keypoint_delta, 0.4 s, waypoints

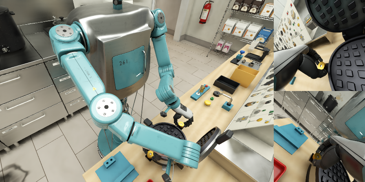R 80 605 259, -5 100 5, -67 -7 74, 22, tips 15 27 123, 21 64 124, 4 65 124. L 257 604 418, 7 100 -1, -98 7 17, 28, tips 15 -23 125, 21 -66 125, 4 -65 125. Base. Camera 1495, 3 67 74, 100 -4 0

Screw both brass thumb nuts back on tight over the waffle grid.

R500499500488499514514502487t505540482i499476490m500487495 L500499501521499497477503503t505457482i499525490m501513495
